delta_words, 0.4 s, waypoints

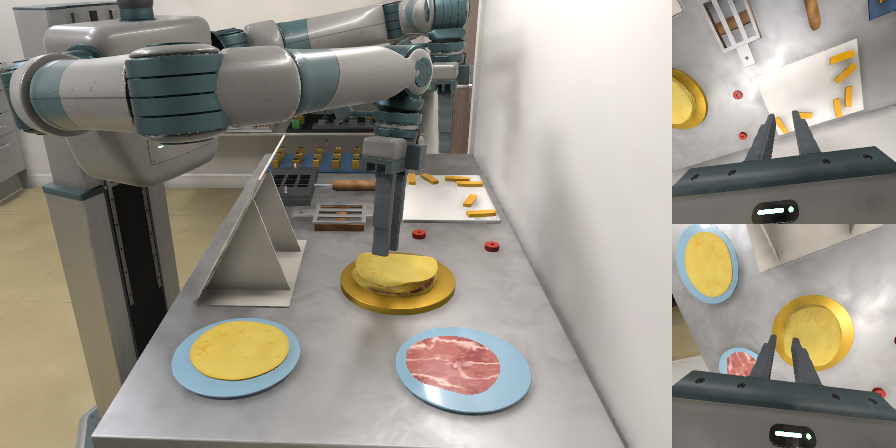R 68 384 780, -9 98 -18, 46 20 87, 28. L 218 325 1123, 5 100 -2, 26 0 97, 31. Camera 478, -1 41 91, 100 2 0

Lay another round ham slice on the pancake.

R left 2 up 5 near 2 tipaway 1 tipright 1 L right 0 tipaway 0
